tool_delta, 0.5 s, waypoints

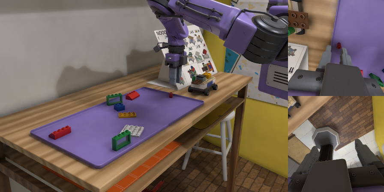R 572 120 1254, 0 100 0, 87 0 49, 94. L 134 345 1164, 0 100 0, -61 0 -79, 26. Camera 424, 0 34 94, 100 0 0

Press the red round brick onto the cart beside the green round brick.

R500502501 L499511521500501500502
